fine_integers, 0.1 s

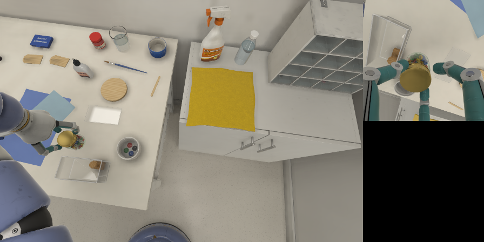R 749 -275 174, 0 -1 -100, 66 -75 1, 49, tips 0 -36 147, 22 13 144, -30 20 147. Camera 426 -494 710, 24 -21 -95, -60 -80 2
74926,-27487,17366,29233,11129,-28,4923,0,-3572,14660,2247,1314,14427,-3023,1972,14674

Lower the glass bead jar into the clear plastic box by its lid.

73196,-26176,17456,30747,6445,-33,3467,0,-2805,14477,2218,1303,14417,-2408,891,14373
